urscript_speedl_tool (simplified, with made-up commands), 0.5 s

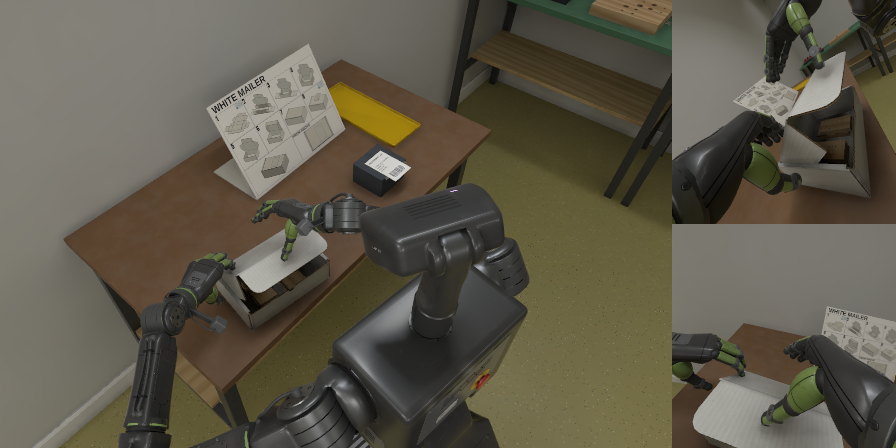R -150 904 739, -53 85 -9, -59 -29 75, 96, tips 15 -9 124, 21 102 125, 4 103 125, -12 103 121, -28 102 104. L -261 993 675, 15 89 43, -27 46 -85, 61, tips 15 -10 124, 20 -87 125, 4 -84 125, -12 -85 122, -28 -87 109. Base. Camera 1984, 0 76 65, 100 0 0

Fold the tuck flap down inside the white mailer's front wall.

right: speedl(in_tool([0.072, -0.032, 0.111, -0.10, -0.10, 0.14]), a=5)
right: rq_move(1)
right: set_thumb([0.000, -0.003, 0.000])
right: set_index([0.000, 0.002, 0.000])
right: set_middle([0.000, 0.002, 0.001])
right: set_ring([0.000, 0.002, 0.000])
right: set_little([0.000, 0.002, -0.001])
left: speedl(in_tool([-0.007, 0.014, -0.009, -0.06, 0.00, 0.02]), a=5)
left: rq_move(98)
left: set_thumb([0.000, 0.000, 0.000])
left: set_index([0.001, 0.002, 0.002])
left: set_middle([0.000, 0.000, 0.000])
left: set_ring([0.000, 0.000, 0.000])
left: set_little([0.000, 0.000, 0.000])
set_base([0.000, 0.000, 0.000])
